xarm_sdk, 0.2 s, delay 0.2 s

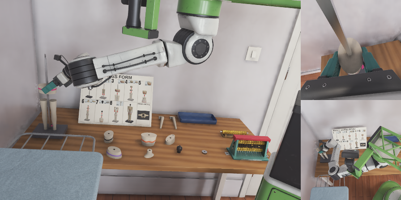R 967 143 252, 63 45 -64, 58 -81 0, 53. Base. Camera -2 776 683, 48 -79 -38, -82 -56 10
arm.set_servo_cartesian([966.9, 143.0, 251.6, -179.8, -50.4, 35.5])
arm.set_gripper_position(482)
base.move(0.0, 0.0, 0.0)

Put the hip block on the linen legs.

arm.set_servo_cartesian([966.3, 142.4, 211.9, -180.0, -50.3, 35.5])
arm.set_gripper_position(396)
